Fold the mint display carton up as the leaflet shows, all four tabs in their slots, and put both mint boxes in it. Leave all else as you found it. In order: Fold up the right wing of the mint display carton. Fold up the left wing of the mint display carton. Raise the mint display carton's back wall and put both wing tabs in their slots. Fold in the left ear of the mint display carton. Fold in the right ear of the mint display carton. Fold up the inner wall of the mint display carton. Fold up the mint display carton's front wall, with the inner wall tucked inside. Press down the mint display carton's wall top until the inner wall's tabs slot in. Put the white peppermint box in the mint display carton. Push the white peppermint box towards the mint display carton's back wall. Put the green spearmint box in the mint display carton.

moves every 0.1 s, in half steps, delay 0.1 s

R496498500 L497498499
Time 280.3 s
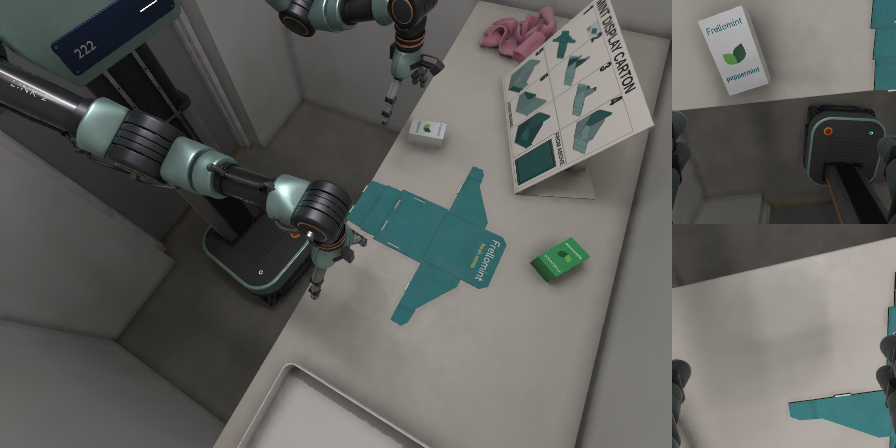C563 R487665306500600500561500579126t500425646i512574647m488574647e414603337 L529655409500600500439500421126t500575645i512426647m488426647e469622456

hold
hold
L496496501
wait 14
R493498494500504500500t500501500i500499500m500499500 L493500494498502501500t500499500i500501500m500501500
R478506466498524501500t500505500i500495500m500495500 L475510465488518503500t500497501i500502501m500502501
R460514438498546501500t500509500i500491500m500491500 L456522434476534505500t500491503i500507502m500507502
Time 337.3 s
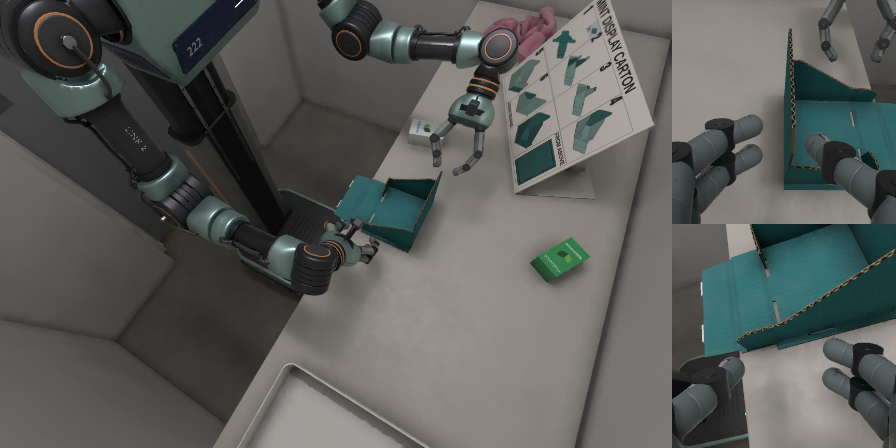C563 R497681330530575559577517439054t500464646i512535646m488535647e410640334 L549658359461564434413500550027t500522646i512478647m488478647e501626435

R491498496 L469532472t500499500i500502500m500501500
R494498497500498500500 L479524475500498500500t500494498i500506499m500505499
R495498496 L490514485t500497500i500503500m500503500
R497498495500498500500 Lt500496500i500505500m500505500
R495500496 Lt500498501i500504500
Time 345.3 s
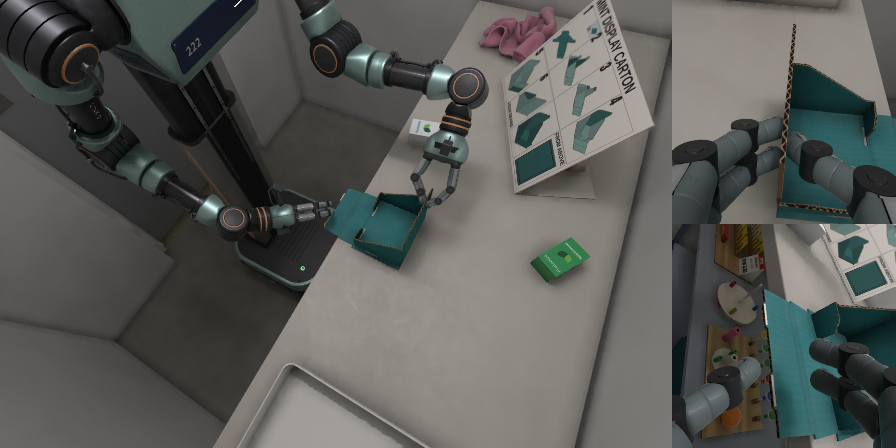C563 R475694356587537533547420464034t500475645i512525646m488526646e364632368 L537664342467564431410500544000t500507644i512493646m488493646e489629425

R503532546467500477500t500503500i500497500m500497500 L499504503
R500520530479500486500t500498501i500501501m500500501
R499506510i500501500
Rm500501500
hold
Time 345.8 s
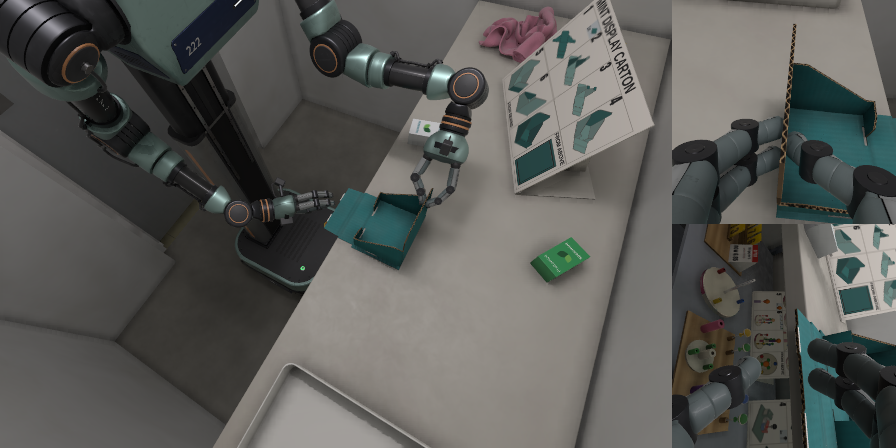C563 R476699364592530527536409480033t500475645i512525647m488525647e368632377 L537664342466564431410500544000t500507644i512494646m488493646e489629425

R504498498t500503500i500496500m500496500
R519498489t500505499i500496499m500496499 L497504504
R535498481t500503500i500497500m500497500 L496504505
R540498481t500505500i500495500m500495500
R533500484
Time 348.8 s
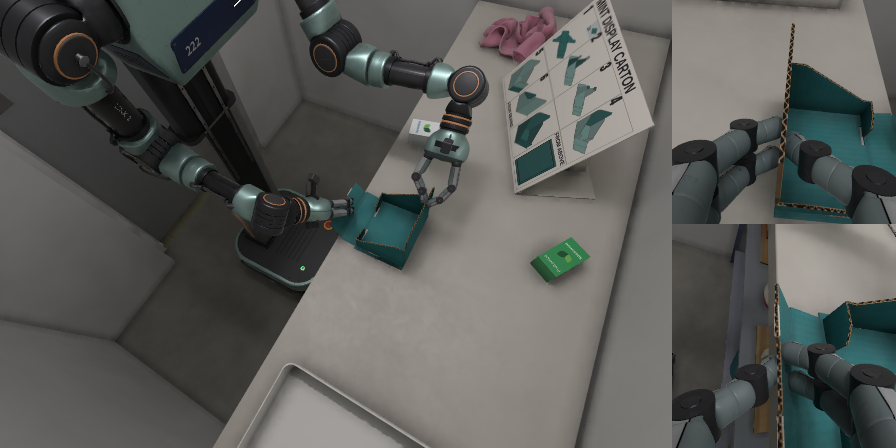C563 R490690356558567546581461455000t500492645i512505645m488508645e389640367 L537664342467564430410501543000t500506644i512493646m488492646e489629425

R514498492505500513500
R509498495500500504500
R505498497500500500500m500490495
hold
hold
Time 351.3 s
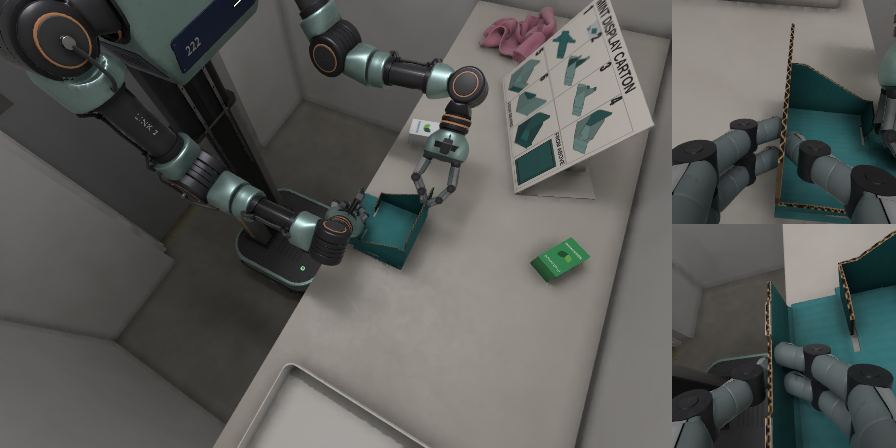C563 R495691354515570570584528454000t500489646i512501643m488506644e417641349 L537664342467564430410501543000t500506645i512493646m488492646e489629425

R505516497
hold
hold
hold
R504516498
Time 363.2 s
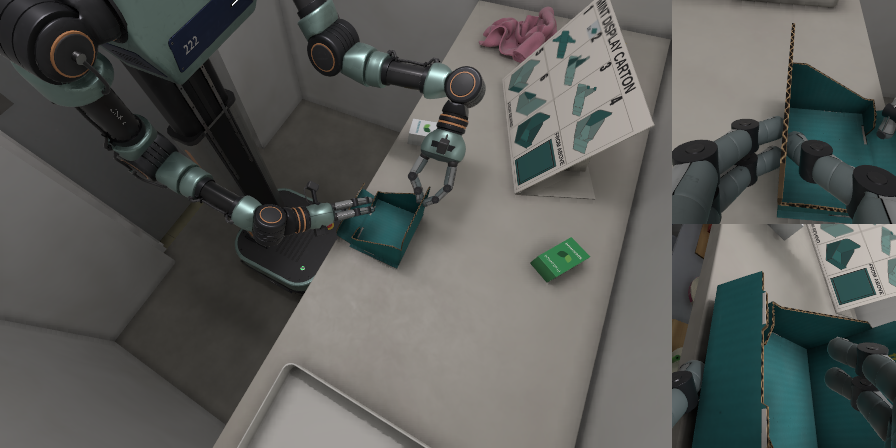C563 R498685351585538535549417473080t500440644i512538647m488536647e382639366 L536664343467564431410500544000t500508645i512493646m488493645e489629425

R489508504484502475500t500514502i500506500m500507500
R487508505492502490500t500507501i500509500m500511500
R488504507501500506500t500504501m500509500
R490496508505500509500
R495490503
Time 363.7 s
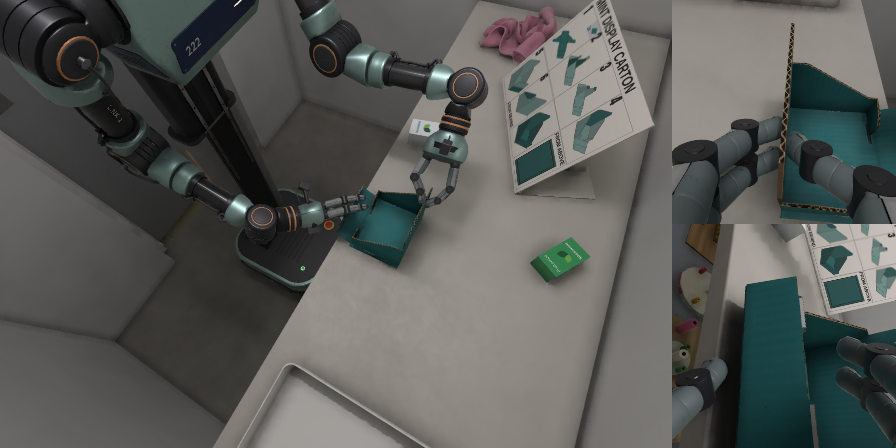C563 R494687352587536533544414476077t500452646i512546647m488546647e378638369 L537664342466564431410500543000t500507644i512493646m488493645e489629425

R496492502
hold
hold
hold
R498500501500498500500 L493504504
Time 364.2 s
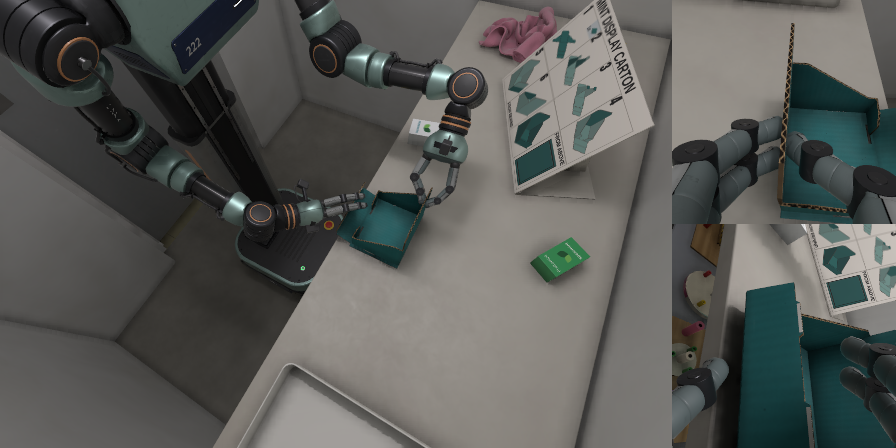C563 R494686353587536533545414475078t500452646i512547647m488547647e378638369 L537664342466564431410500543000t500508644i512493646m488493645e489629425

R497500499i500499500m500499500 L489504506
R501498497497498495500
R507498496494498489500t500501500
R509498495495500491500t500505500i500497500m500497500
R509498495496500493500t500503500
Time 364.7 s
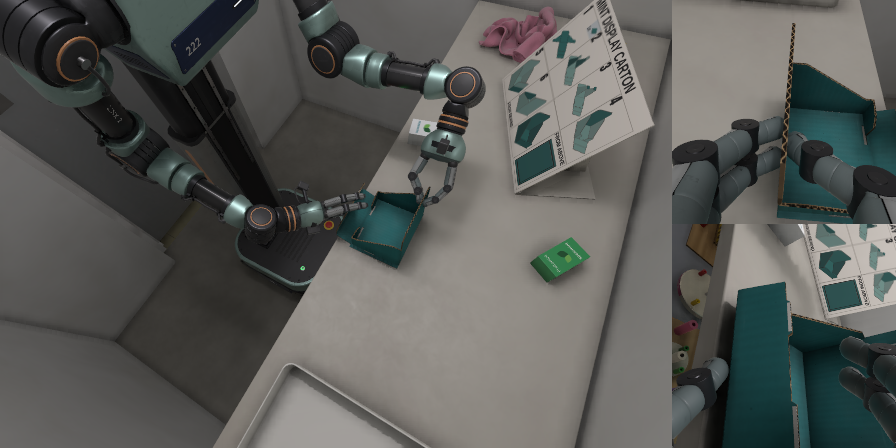C563 R495686352588533534541411478077t500452646i512546647m488546647e378638368 L536664343467564431410500543000t500508644i512494646m488493645e488630426

R509494495t500503500
R507492496t500508500i500494500m500494500
R509490495502500504500t500516498i500489499m500489499
R513490495504500507500t500517498i500488499m500488499
R515490494505500509500t500517497i500489499m500489499
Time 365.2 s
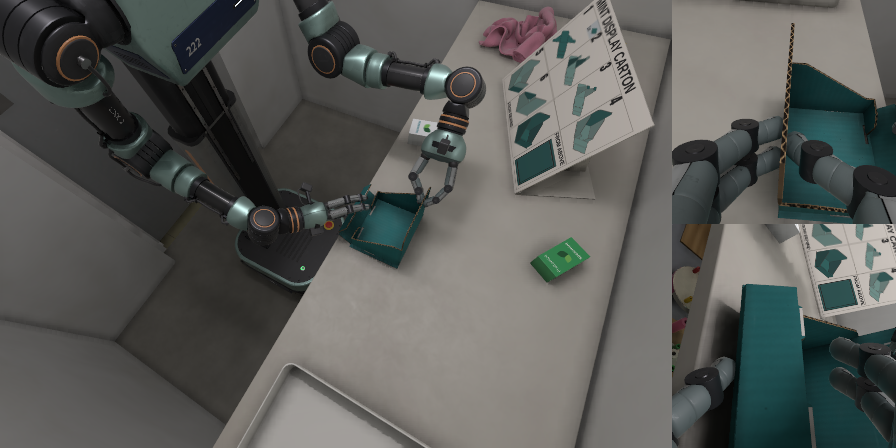C563 R498685350588533534542412478055t500463645i512535646m488535646e381639366 L536664343467564431410500543000t500507644i512493646m488493645e488630426

R516490491505502509500t500507499i500498500m500497500
R516490491t500499501i500502501m500502501
R515492494501500502500t500499501i500500501m500501501
R511496496t500505500i500497500m500497500 Li500517491m500516492
R509498495499500498500t500512498i500492499m500492499
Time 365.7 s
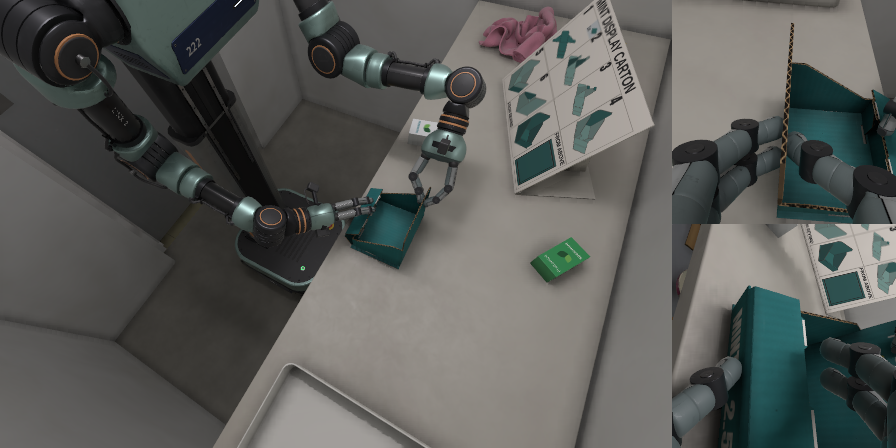C563 R501684349586537535546415475053t500462646i512532647m488532647e384640365 L536664343467564431410500543000t500507644i512493646m488493645e488630426

R507500496t500518497i500489498m500489498
Rt500515497i500492498
Rt500500501i500506501m500506501 L493504504501502502500
hold
Rt500494502
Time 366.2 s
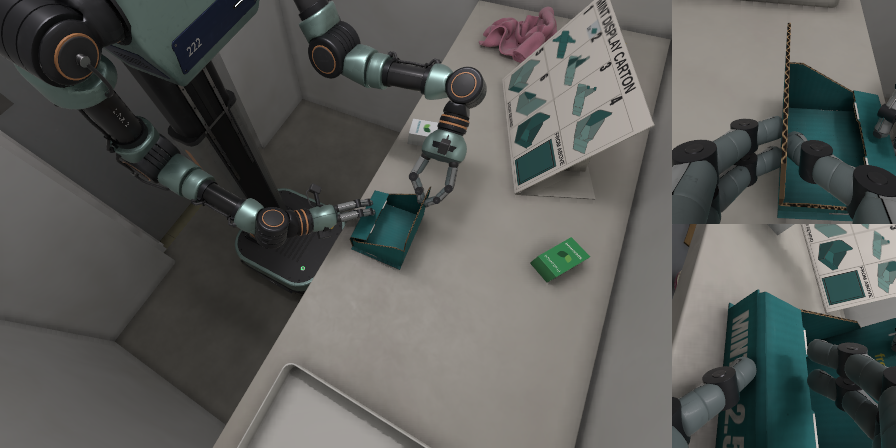C563 R502684348586536535546414476039t500470645i512526646m488526646e384640364 L536664343466564431410500544000t500507644i512493646m488493645e488630426

R501498502501500502500t500500501i500499500m500499500 L494504501
R507502496510500522500t500505499i500495499m500495499
R514506488518502545500t500508498i500494499m500493499
R517508486521502555500
R515510490523502554500
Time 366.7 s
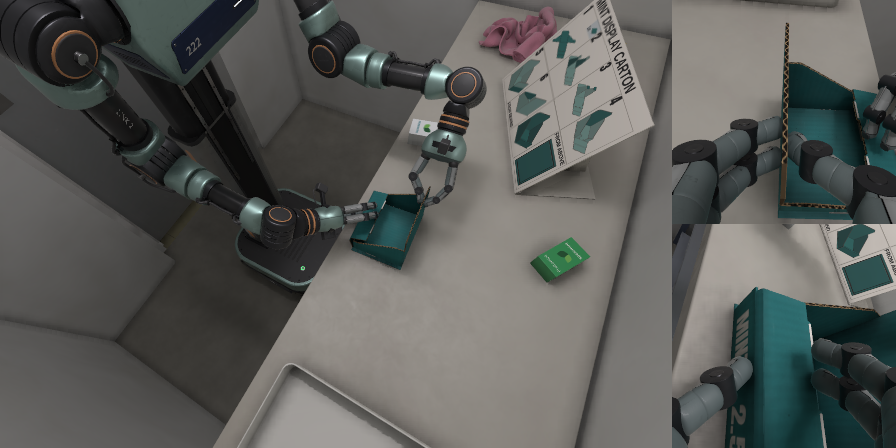C563 R503685347577551538563429468039t500470645i512526646m488526646e388641363 L536664343466564431410500544000t500507644i512493646m488493645e488630426

R510512492523500551500
R504514495523500547500
R503516496521500543500t500504500i500498500m500497500
R501516497519500540500m500497500
R497514499516500533500i500498500m500497500
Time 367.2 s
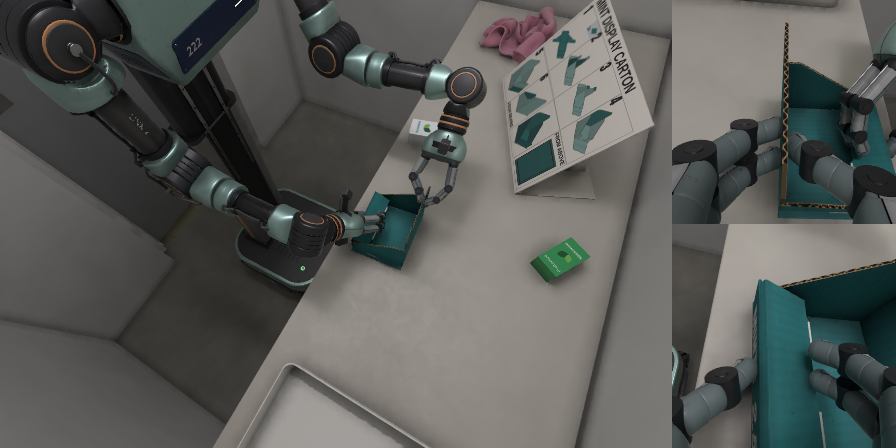C563 R505689346548570553586473457033t500474645i512524646m488524646e407642352 L536664343466564431410500544000t500507644i512493646m488493645e488630426

R494512501513500527500t500504500i500497500m500496500
R494508501508500519500t500505499i500496499m500495499
Rt500506498i500495499m500495499
Rt500507498i500495499m500494499
Rt500507498m500494499
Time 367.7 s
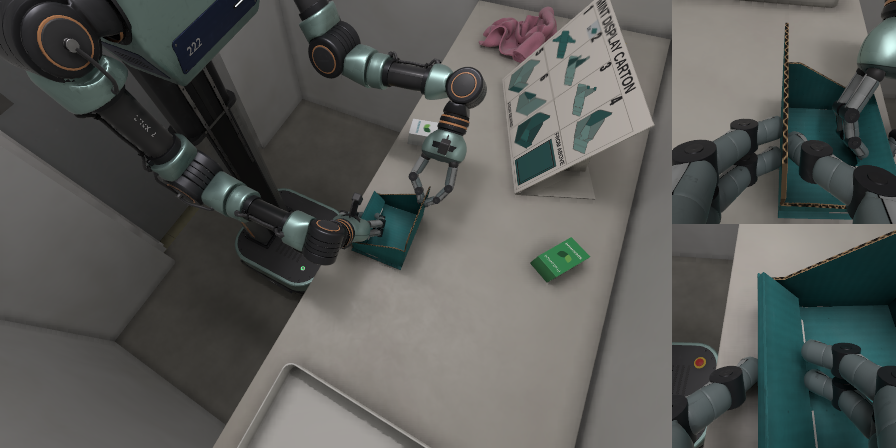C563 R504690346538573557589488456026t500477644i512519645m488521645e412642350 L536664343466564431410500544000t500507644i512493646m488493645e488630426

Rt500508498i500496500m500493499
Rt500509498i500496500m500492498
Rt500510498m500491498
Rt500511497i500496499m500490497
Rt500512497i500496499m500489497
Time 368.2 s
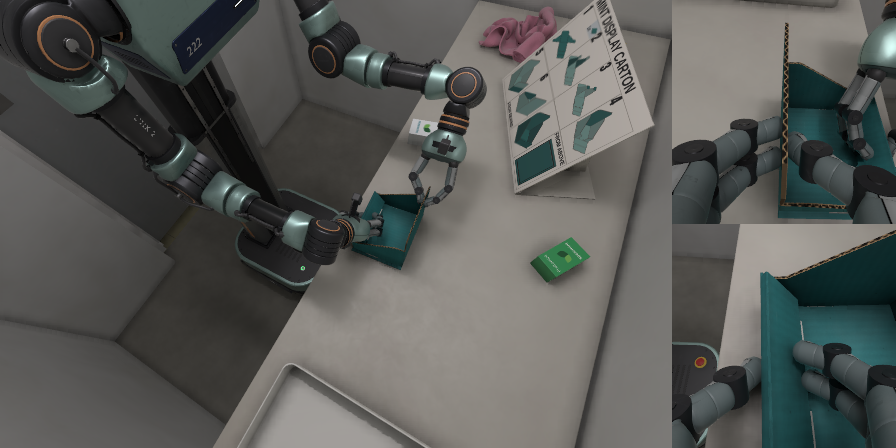C563 R504691346538573557589489456019t500480644i512513644m488519646e412642350 L536664343466564431410500544000t500507644i512493646m488493645e488630426

Rt500513496i500495499m500489497
Rt500513496i500495499m500488497
Rt500514495i500495498m500488496
Rt500514495i500495498m500487496
Rt500515494i500494498
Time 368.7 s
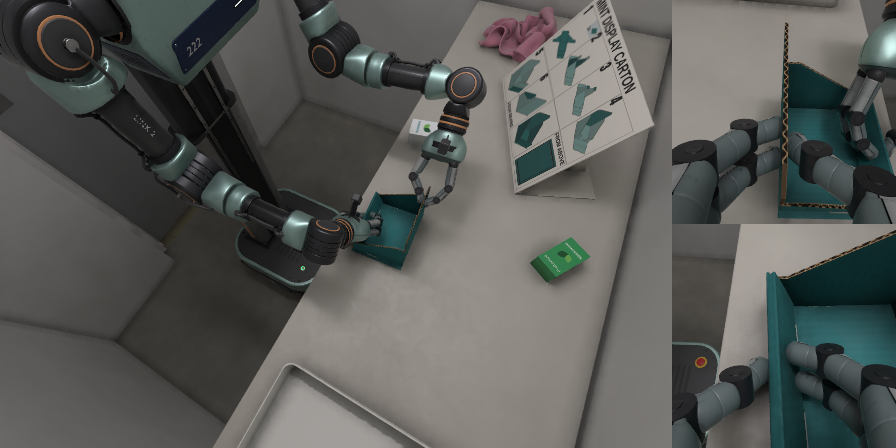C563 R504691346538573557589489456011t500483644i512509643m488514645e412642350 L536664343466564431410500544000t500507644i512493646m488493645e488630426

Rt500516494i500493498m500488496
Rt500517493i500493497m500489496
Ri500492497
Rt500514494i500494497m500492497
Rt500512495i500495498m500494498
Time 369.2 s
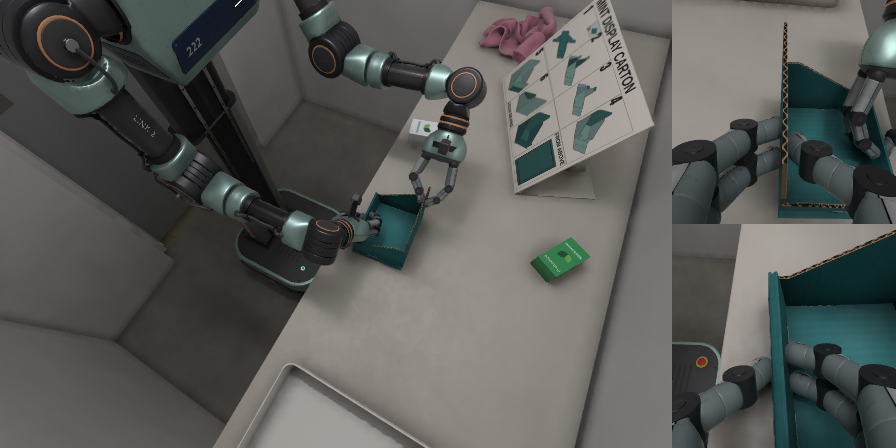C563 R503691346537573557589489456006t500485644i512508643m488510645e412642350 L536664343466564431410500544000t500507644i512493646m488493645e488630426

Rt500511496m500495498
R501500497500498500500t500516493i500492496m500491496
R497502495500494500500t500518492i500491496m500490495
R493502495t500519492i500489496m500489496
R492504498499498498500m500489495
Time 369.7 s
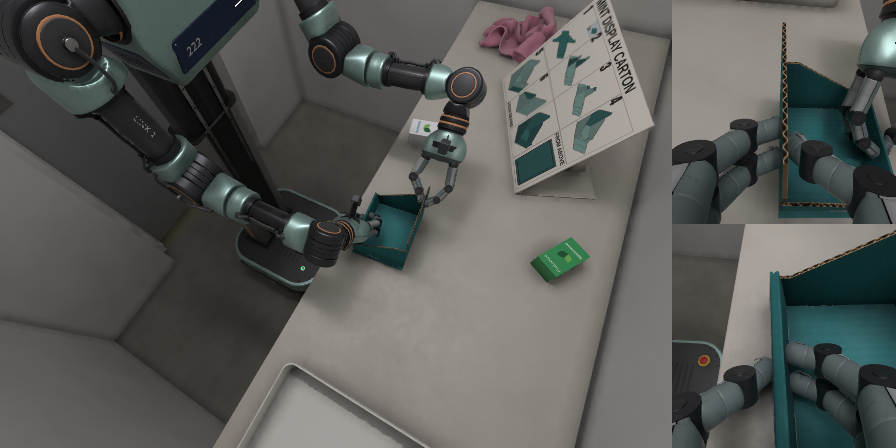C563 R503691346536573558590489458006t500486644i512508644m488510645e413642349 L536664343466564431410500544000t500507644i512493646m488493645e488630426

R491506500497500495500t500517492i500488495m500488495 Lt500482491i500519491m500515493
R491506500496500493500i500487494
R491506500495500496500 L495504503
R494506501 Lt500483491i500518492m500514494
Ri500485493 L496500502t500491496i500509496m500507497
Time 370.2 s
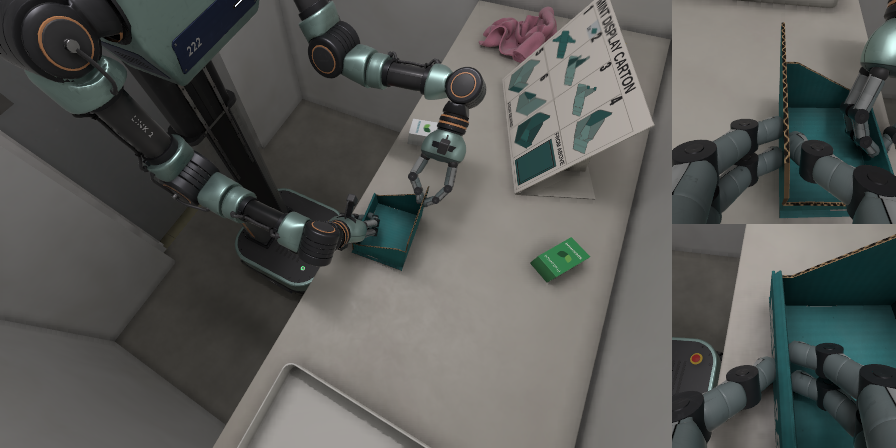C563 R502691346539573557589484458005t500488643i512510644m488511645e410642350 L536664343466564431410500544000t500508645i512493646m488494645e488630426

R496506500500498500500 L496496502t500499500i500501500m500500499
L496494500t500501500i500499500m500499500
Lt500502500i500497500m500497500
Lt500503499i500496499m500497500
Lt500508499i500491499m500492500
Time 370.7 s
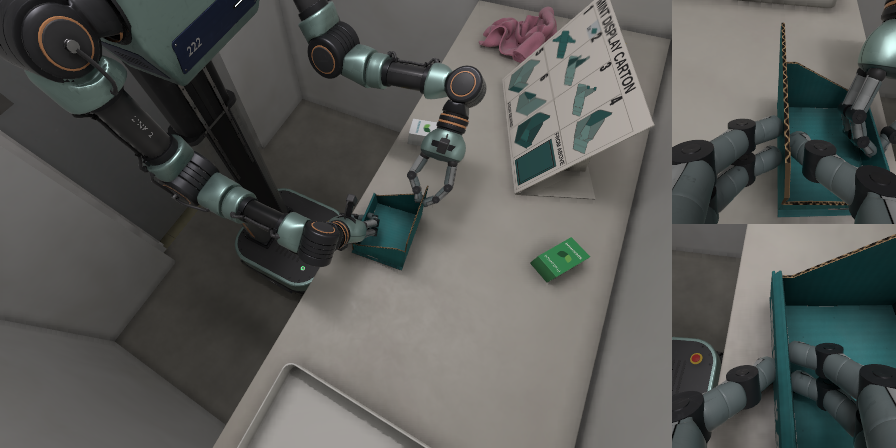C563 R502691346539572557590484459005t500488643i512509644m488510645e410642349 L535664343466564431410499544003t500511645i512490646m488491646e488630425

Lt500510500i500490500m500491501
L500498500m500492501
Li500496501m500495501
Rt500515493
Lt500503500i500497500m500496500
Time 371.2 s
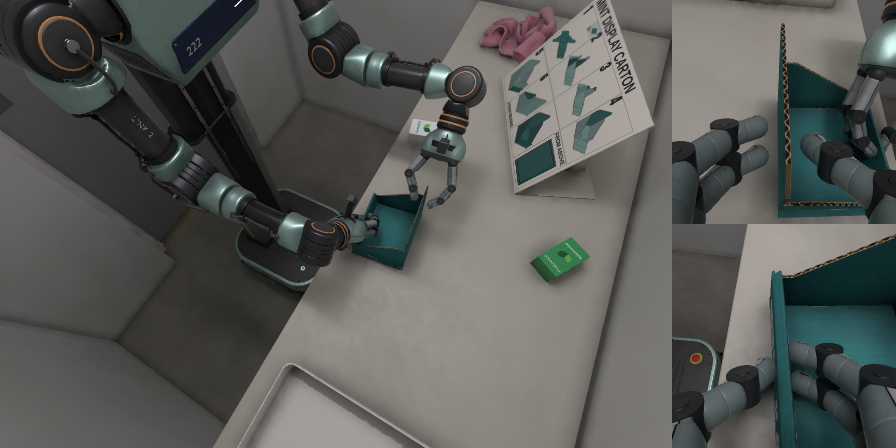C563 R502691346539572557590484459005t500488644i512509644m488510645e410642349 L535664343466564431410499544023t500520645i512480647m488481647e488630425

hold
Li500498500
hold
Ri500484492 L502492508t500501500i500499500m500499500
L508482519
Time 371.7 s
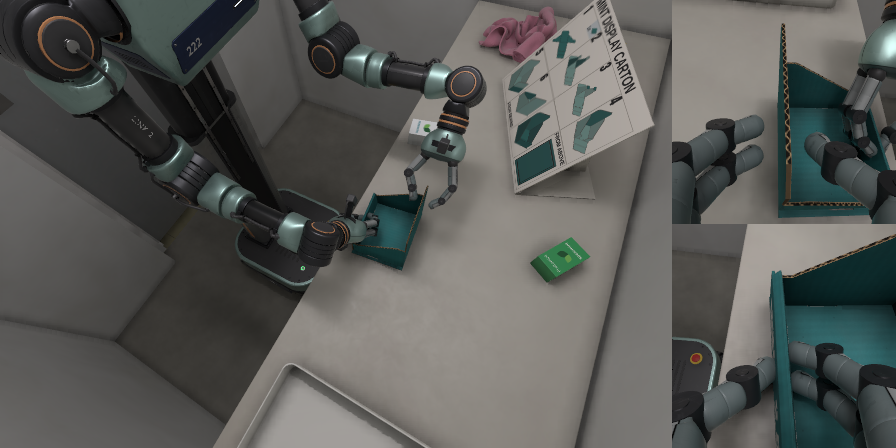C563 R502691346539572557590484459005t500488644i512509644m488510645e410642349 L536663343466564431410499544028t500523645i512478646m488478646e488630426

L515470531i500499500
L519460542i500501500m500501500
L504468562504504500500t500498500m500502500
L476490581514510501500t500491497i500507498m500507498
L446518577505514504500t500496500i500505500m500505500
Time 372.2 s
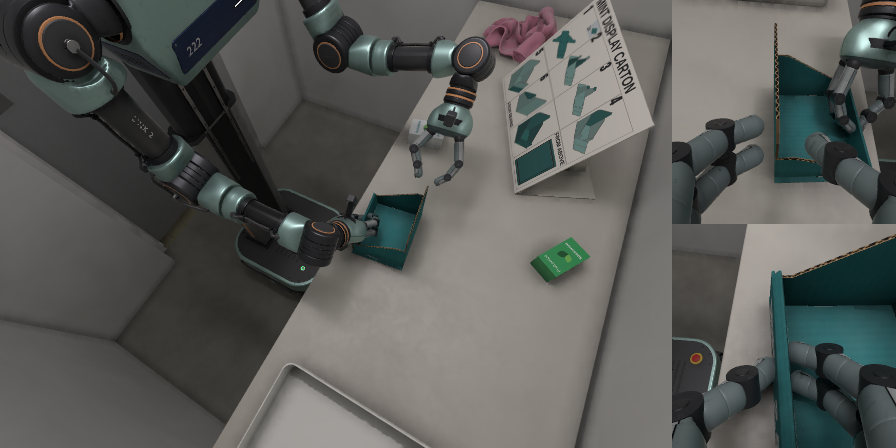C563 R502691346539572557590484459005t500488644i512509644m488510645e410642349 L536657358464567436412497547024t500521645i512480646m488480646e489633434

L428540551482516510500t500496501i500504501
L419558519472510511500i500503501m500503501
L420566491472500511500t500497501i500504501m500504501
L422566470481490508500t500495500i500505500m500505500
L424562453496484502500t500495500i500505500m500505500
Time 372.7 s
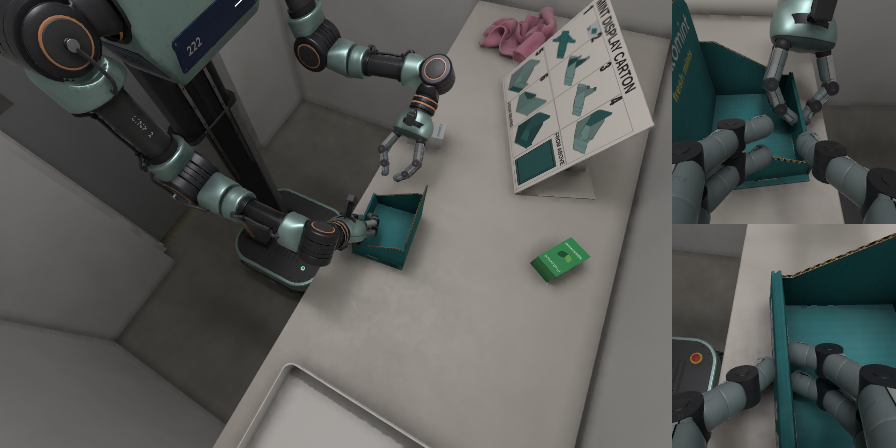C563 R502691346539572557590484459005t500488644i512509644m488510645e410642349 L516672362456551426414500550013t500515646i512486647m488486647e471640444

L443542458504486498500t500495500i500506500m500506500
L476516481504494498500t500495500i500506500m500505500
Lt500495500i500506500m500506500
Lt500495500i500505500m500505500
Lt500497499i500503499m500503499
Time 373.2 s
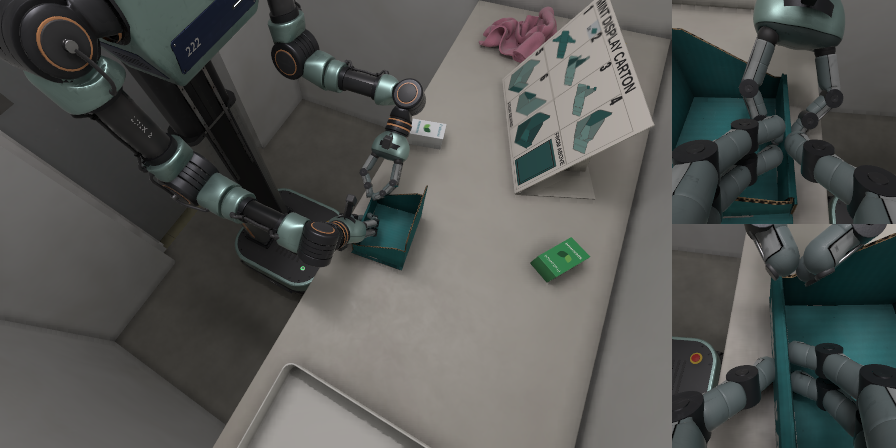C563 R502691345539572557590484459005t500488644i512509644m488510645e410642349 L509677356461552424411499545000t500508646i512493647m488493647e462641440

Rt500514494i500483491 Lt500490495i500509496m500508496
R496506502 Lt500483491i500514493m500514493
R496510502 Lt500480489i500517492m500516492
R496516502 Li500515492
R496520502
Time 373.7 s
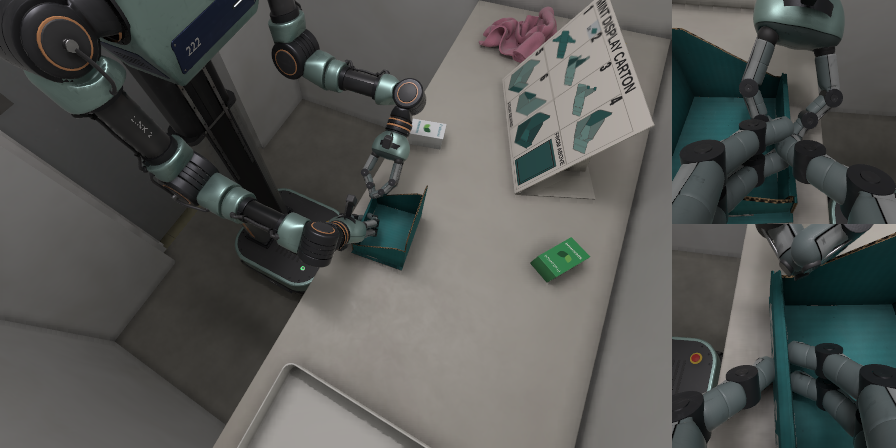C563 R502691345539572557590484459005t500487644i512509644m488510645e410642349 L508677356461552424411499545000t500502643i512499645m488498645e462641440

R496522502t500517492i500489496
R496526502
R496528502
R496524502
hold
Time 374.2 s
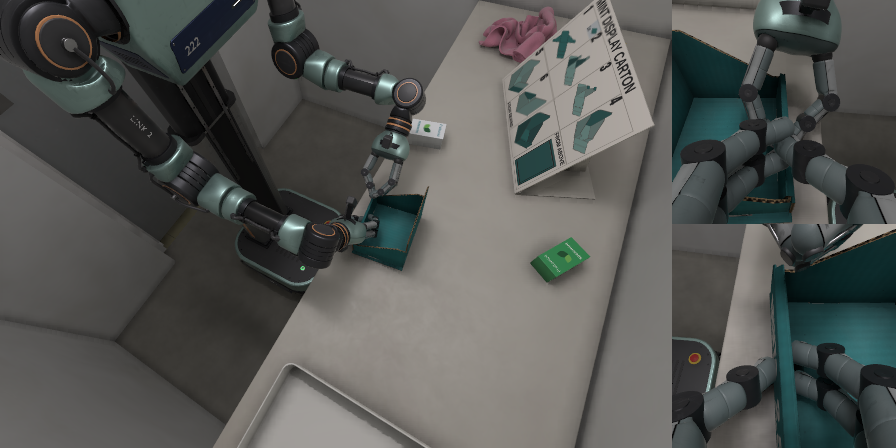C563 R502693346539572557590484459005t500488643i512510645m488510645e410642349 L508677356461552424411500545000t500502643i512499645m488498645e462641440

R496514502
R498508501
R498506501
R496504502
hold
hold
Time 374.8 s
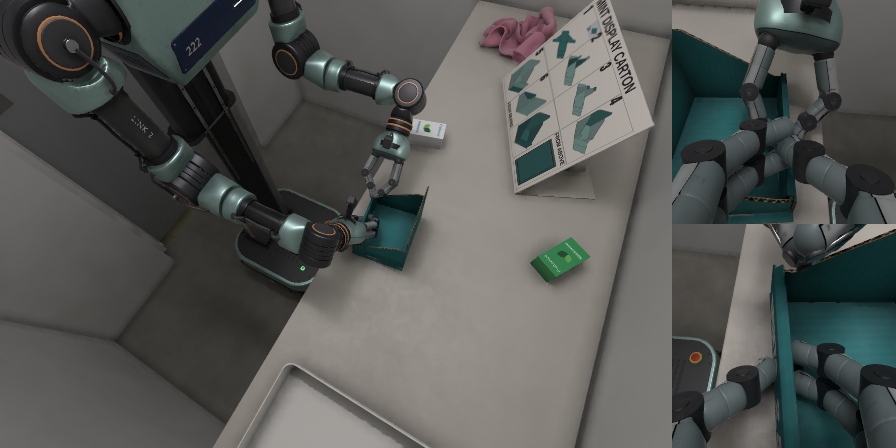C563 R502693345539572557590484459005t500488643i512511645m488510645e410642349 L509677356461552424411499545000t500502643i512499645m488498645e462641440

R498506501500500509500
R497510499502498517500
R499512498502498520500
R498514496500498521500
R498514496501496522500
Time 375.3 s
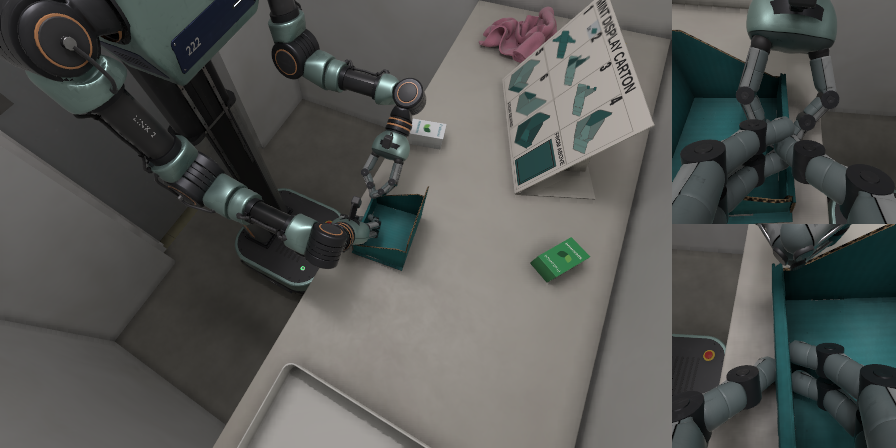C563 R502693345532575558591493460005t500488643i512510645m488510645e414641348 L508677356461552424411499545000t500502643i512499645m488498645e462641440

R495516496501496522500
R495518496
R495518496
R494514497
R494510497
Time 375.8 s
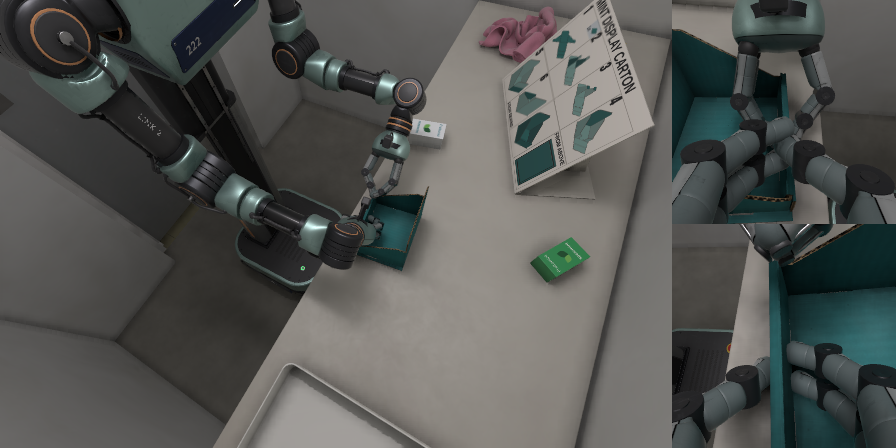C563 R502693345521577560592505462005t500488644i512509644m488510645e421640346 L509677356461552424411499545000t500502643i512499645m488498645e462641440

R494508497
R494506497
R495504498
R496502500
hold
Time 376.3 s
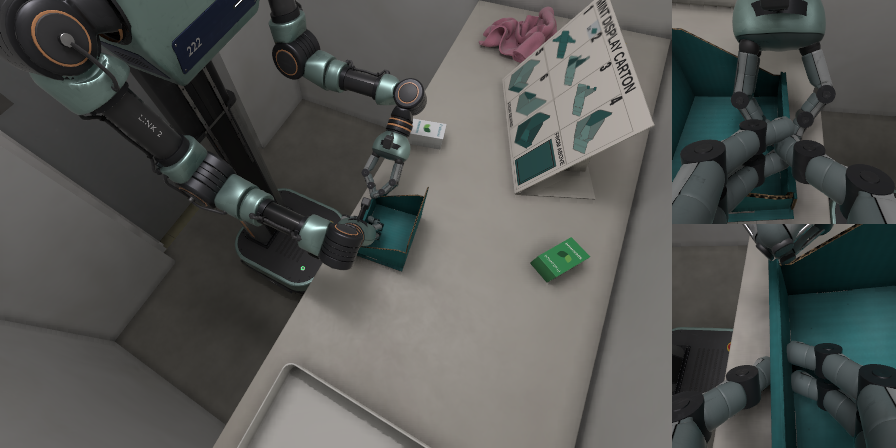C563 R502693344520578559592505462005t500488644i512509644m488511645e420640346 L509677356461552424411499545000t500502643i512499645m488498645e462641440

R496500502
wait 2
L484510504498506501500
L472520506496512502500
L478522505498510501500
L492518502
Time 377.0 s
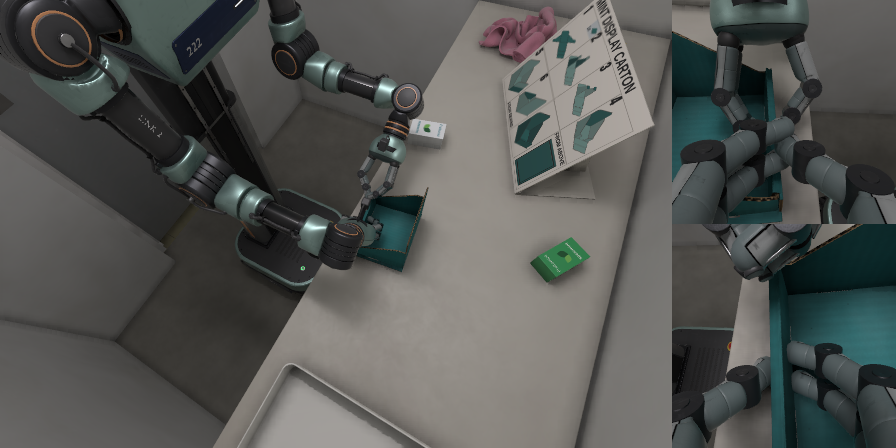C563 R502693344520578559592505462005t500488644i512509644m488511645e420640346 L505681357456551426414499550000t500502643i512499645m488498645e462641440

L497514499
L500510500
R496500502 L501508502
R495500503 L501510502
R493500504 L501510502
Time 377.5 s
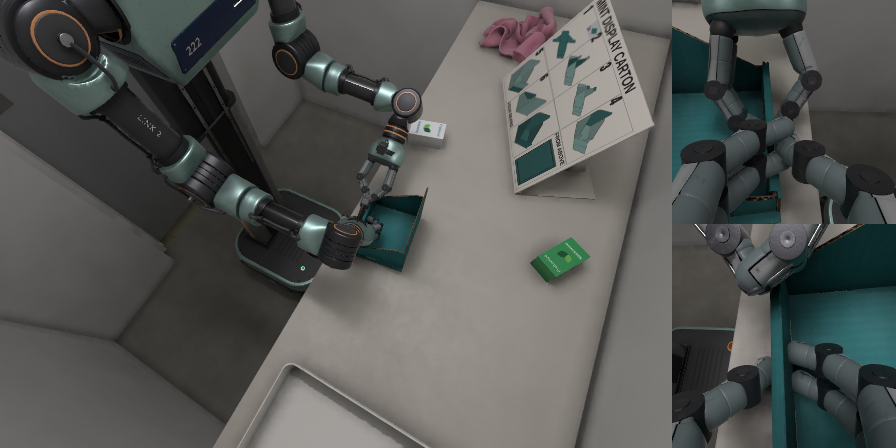C563 R502693345521578559592505461005t500488644i512509644m488511645e420640346 L505683357456551426414500551000t500502643i512499645m488500644e462641440

R493500504501500502500
hold
hold
Ri500487494m500486494
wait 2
L501502502500504500500
L502494499502508499500
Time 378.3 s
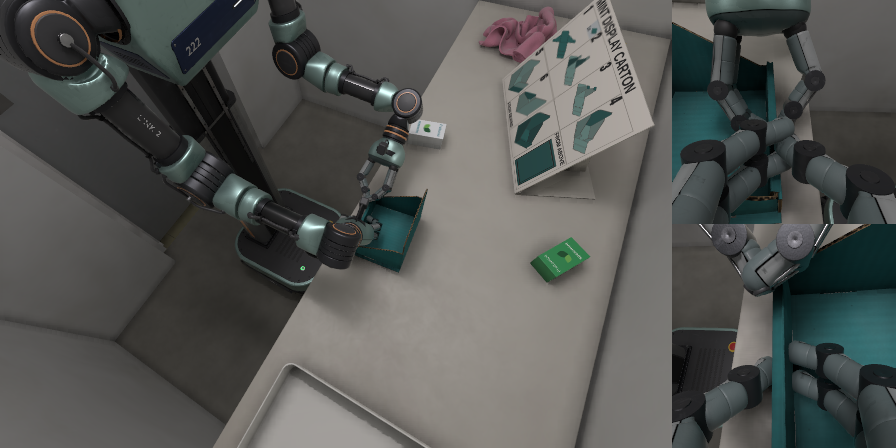C563 R501693345520578559592505461005t500489644i512510645m488511645e420640346 L505683357456551426414500551000t500502643i512499645m488501644e463641440

L507490496
L508492493500502500500i500514493m500512494
L505500497
L500508500t500484491i500513493m500512494
L500512500t500485491m500511494
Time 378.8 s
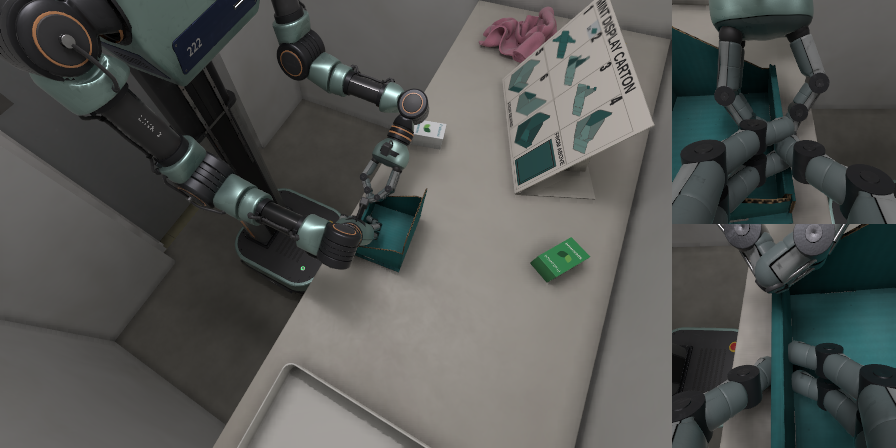C563 R501693345520578559592506461005t500488644i512509644m488511645e419640347 L507682355454551428416500554000t500502643i512499645m488499645e466640438

R496502502 L500516500
L498520501t500484491m500511495
R498504501 L499522503t500483490i500514492m500511495
L497526504
R500504500 L497528504
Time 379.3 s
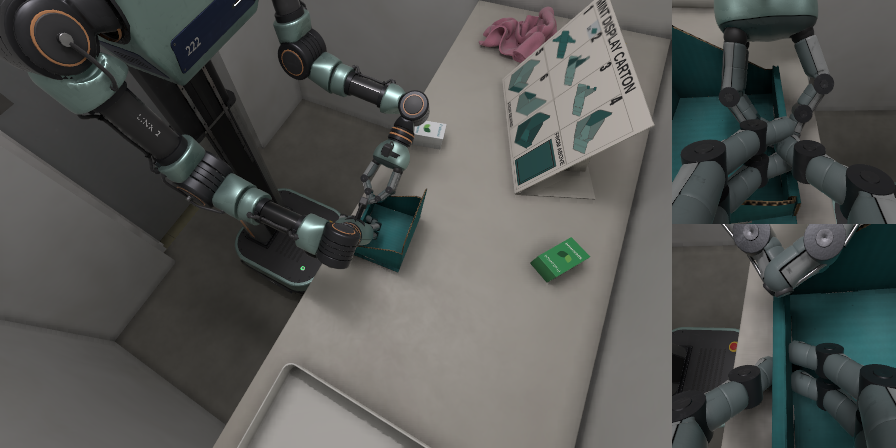C563 R501693345520578559592506461004t500489643i512510644m488510645e419640346 L507682355454550427416501554000t500502643i512499645m488502643e467640438

R500506500 L498530505
L497530506m500509496
hold
hold
hold
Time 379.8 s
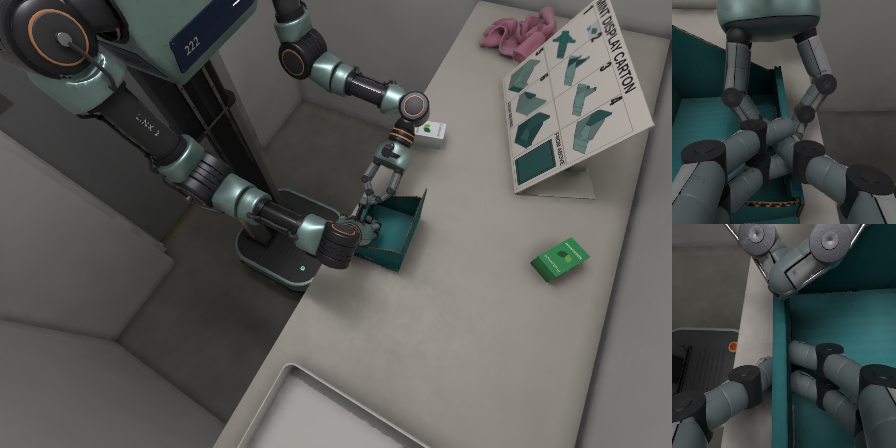C563 R501693345521578559592505461004t500489643i512510644m488510645e420640346 L507683354454550427416501554000t500502643i512499645m488503642e468640438

hold
hold
L499530507
Rt500513493i500488495m500489495 L501528506
Rt500511495i500490496m500490496
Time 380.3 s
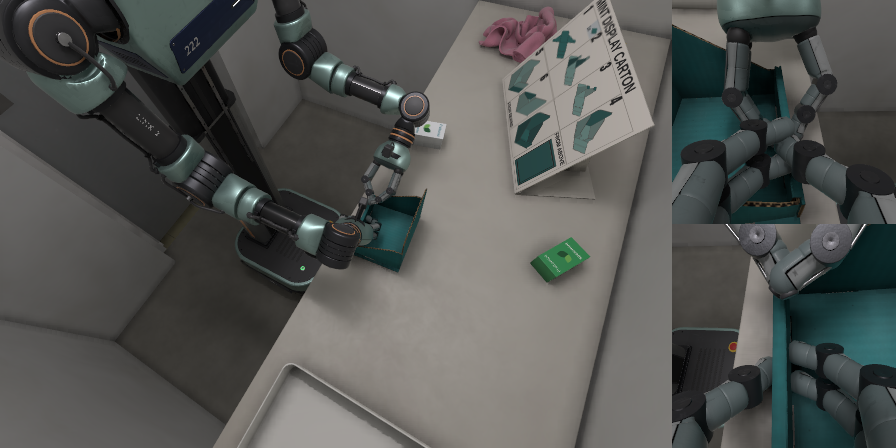C563 R501693345521578559592505461004t500489643i512510644m488510645e420640346 L507683354454550427416501554000t500502643i512499645m488503642e468640438

Rt500509496i500491496m500492497 L499528507
L499528507504500500500
Rt500508496m500493497
Rt500508497i500492497
hold
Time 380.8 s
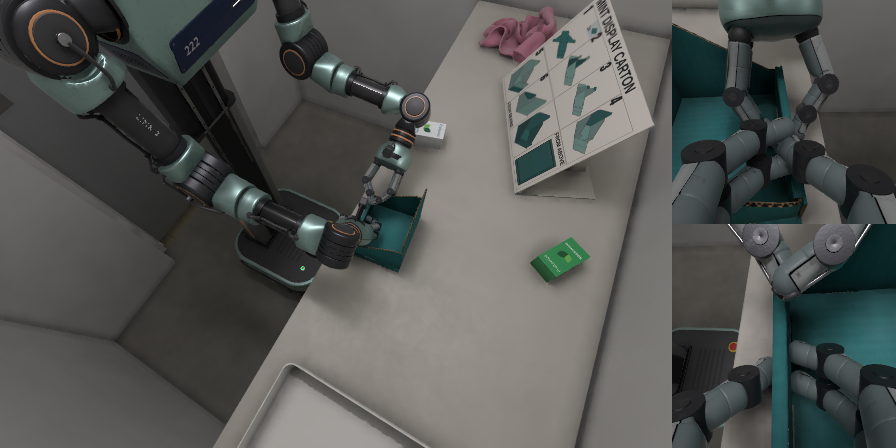C563 R501693345521578559592505461004t500489643i512510645m488510645e420640346 L508683354453549427416500554000t500502643i512499645m488504642e468640437

Rt500508497m500494498
hold
hold
hold
hold
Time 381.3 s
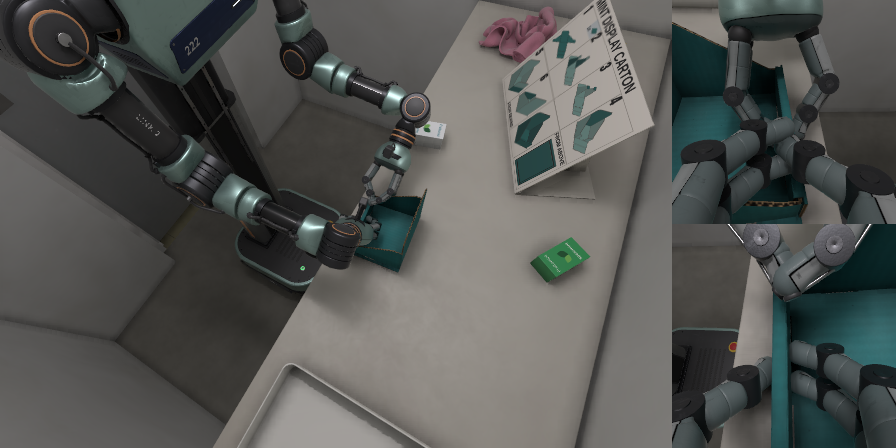C563 R501693345520578560592505461005t500488644i512510645m488510645e420640346 L508683354453550427416500554000t500502643i512499645m488504642e468640437

hold
hold
Rt500504498i500495497m500497499 L498528508
Rt500502499i500497499m500498500
Rt500501500i500499500m500499500
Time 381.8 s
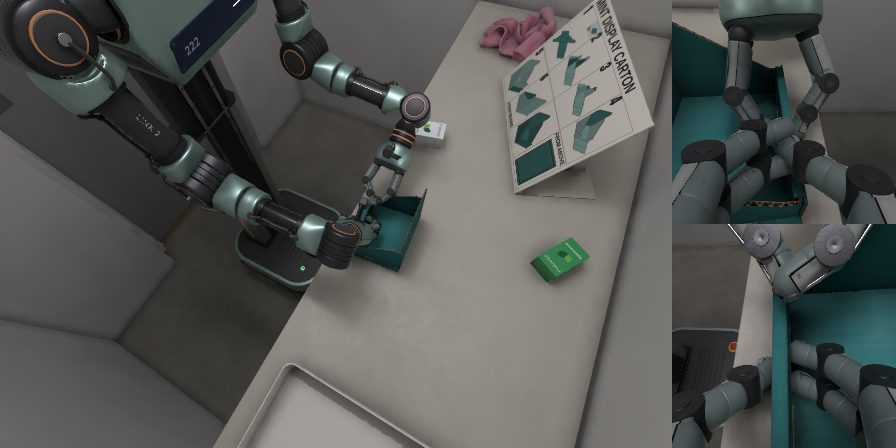C563 R501693345520578560592505461006t500488644i512511645m488510645e420640346 L508683354453549427416500554000t500502643i512499645m488504642e468640437

R500504500t500499500i500501500m500501500
R500502500t500498500i500502500m500503500
R500500500t500500499i500500499m500501500
Rt500499500i500501500m500501500
R500498500t500497500i500503500m500504500
Ri500504500
Rm500504500
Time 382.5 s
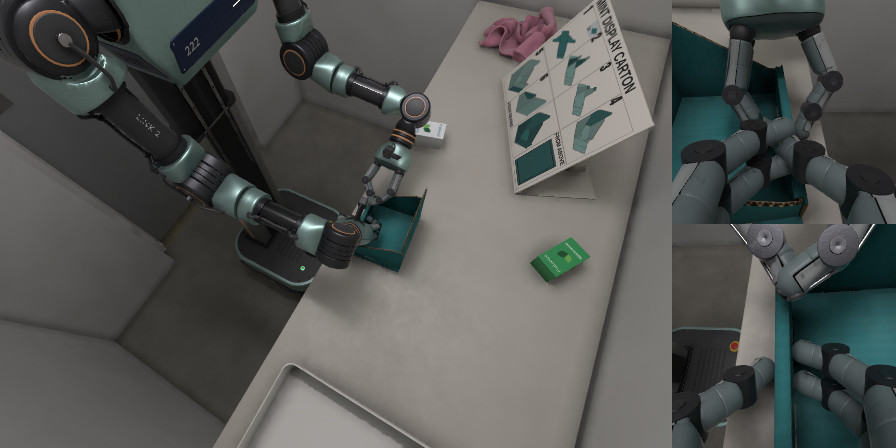C563 R500693345520578559592506461014t500484644i512515645m488515645e419640346 L508683354453549427416500554000t500502643i512499645m488504642e468640437

Ri500501500m500501500
Rt500498501i500501501m500501501
Rt500497501i500502501m500502501
Rt500497501i500503501m500503501
R504502500
R505502497m500503501
hold
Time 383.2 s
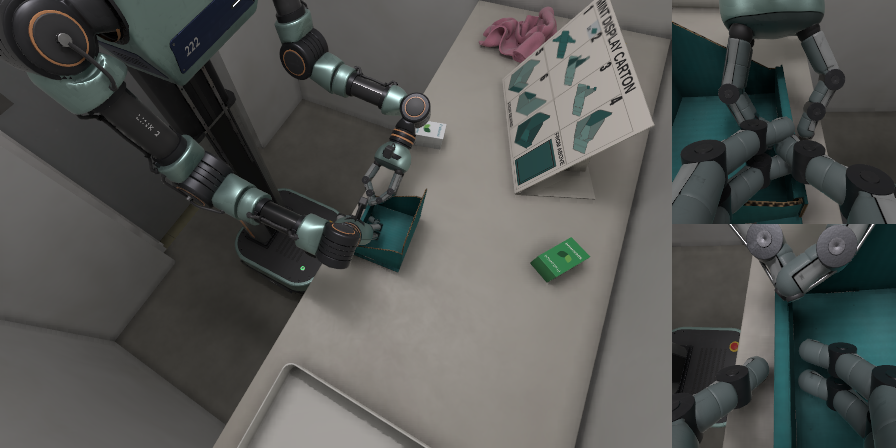C563 R501693345520578559592506461020t500481645i512519646m488517645e420640346 L508683354454550427416500554000t500502643i512499645m488504642e468640437

Rm500503502
hold
Rm500504502
Rt500497500i500502500m500507502 L498524508
R503502501t500497501m500508502 L495514507
R500494496t500497500i500503500m500510502 L495502507
R495478482t500498500m500510502 L496490505
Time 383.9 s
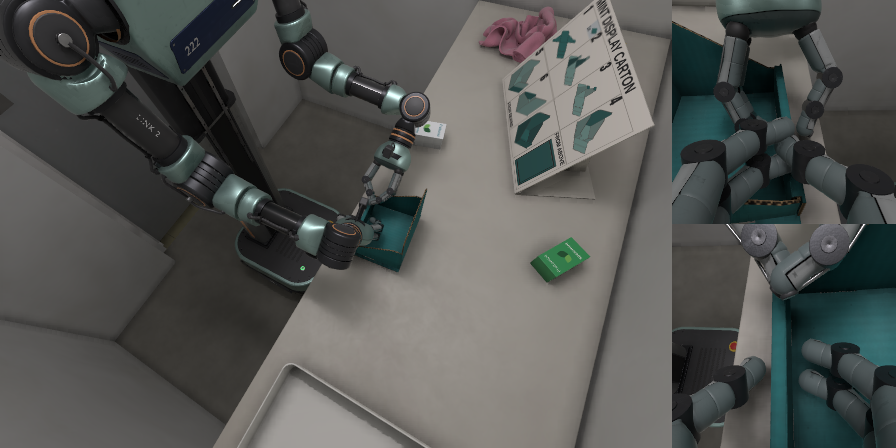C563 R501693345520578559592506461025t500478645i512521646m488519646e420640346 L507683354454550427416500554000t500502643i512499645m488503643e468640438

R488458470t500497500i500503500 L499472507t500486492i500512494m500507497
R481440458m500500499 L500456513t500496497i500503498m500499500
R471434455t500498500i500502500 L516460533499510485500t500508501i500492500m500489502
R456438460497502504500m500498499 L541482558499528460500t500516502i500487500m500483502
R445446466497502506500t500498500i500502500m500500499 L559494575499540444500t500511502i500490501m500487503
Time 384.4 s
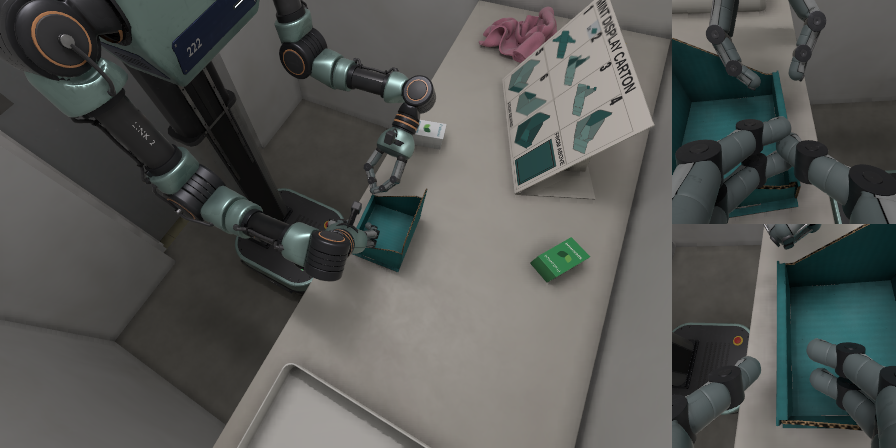C563 R494678333520579558592506461033t500475645i512524646m488525647e414640337 L512676362455557432422511561000t500508644i512493645m488495644e469640441

R439450467495500507500 L564494584498544437500t500515502i500485502m500483502
R433456468492500507500t500498500i500503500m500502500 L558494585501542436500t500507501i500492501m500492501
R426464470490502503500i500502500 L551494584506538435500t500513500i500487500m500487500
R420470466488506500500t500497500i500503500m500503500 L547492586510538435500t500505500i500494500m500494500
R418476463485508497500m500502500 L545492587514540438500t500511500i500488500m500488500
